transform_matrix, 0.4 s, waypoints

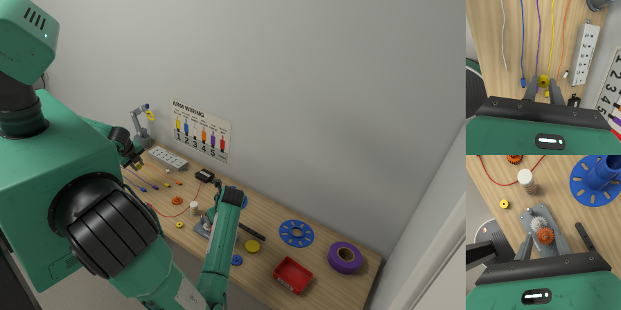R 520 -46 75, 9 40 -91, 97 -22 0, 46. L 479 400 109, 38 14 -92, 93 -1 38, 25. Base. Camera -59 -610 970, 61 53 -59, 68 -73 5
right matrix: 0.203 0.975 0.094 0.520 0.888 -0.224 0.403 -0.046 0.414 0.001 -0.910 0.075; gripper: 0.046
left matrix: -0.048 0.925 0.377 0.479 0.990 -0.006 0.140 0.400 0.132 0.380 -0.916 0.109; gripper: 0.025
base: 0.000 0.000 0.000

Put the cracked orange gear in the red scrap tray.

right matrix: 0.202 0.975 0.087 0.520 0.891 -0.220 0.397 -0.046 0.406 -0.003 -0.914 0.056
left matrix: -0.048 0.925 0.377 0.478 0.990 -0.006 0.141 0.400 0.132 0.380 -0.916 0.108; gripper: 0.012
